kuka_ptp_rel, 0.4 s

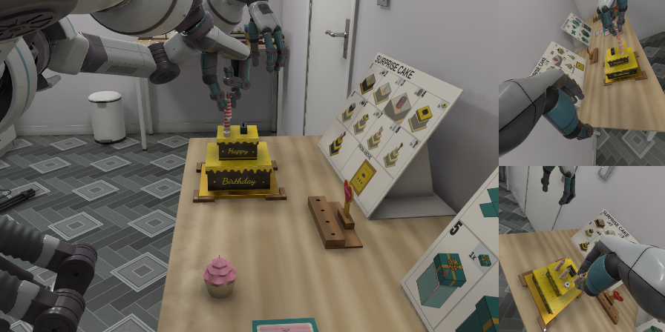R joints -14 123 67 138 77 -58 60, 579 -100 989, 5 2 -100, 88 47 6, 0, tips 22 43 152, 26 69 155, 9 55 79. L joints 99 49 -31 104 94 -95 -21, 716 241 1004, 0 0 -100, -37 93 0, 68, tips 22 -14 153, 30 -102 155, 6 -102 154. Torso joints 272. Base. Camera 487 -1012 1239, 14 91 -40, 99 -15 0

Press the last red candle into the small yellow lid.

R: PTP_REL {A1 -1.32, A2 0.58, A3 -1.15, A4 1.22, A5 -3.66, A6 0.73, A7 3.07}
L: PTP_REL {A1 -0.07, A2 0.07, A3 0.06, A4 0.00, A5 0.06, A6 0.03, A7 -0.07}
L: GRIP(68.5)
